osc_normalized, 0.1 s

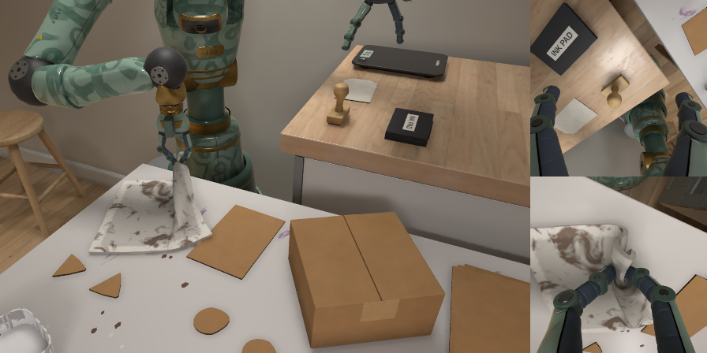R 296 -129 67, 0 0 -100, 34 94 0, 1, tips 0 -7 97, 0 6 99. L 409 181 284, 0 0 -100, 0 -100 0, 83, tips 0 50 96, 0 -49 97. Camera 972 -226 477, -77 31 -56, 37 93 1

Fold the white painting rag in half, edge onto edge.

[-0.035, -0.092, -0.026, 0.000, 0.000, 0.000, 1.00, 0.000, 0.000, 0.000, 0.000, 0.000, 0.000, -0.002, -0.003, 0.001, 0.000, 0.000, 0.000, -1.00, 0.000, 0.000, 0.000, 0.000, 0.000, 0.000]
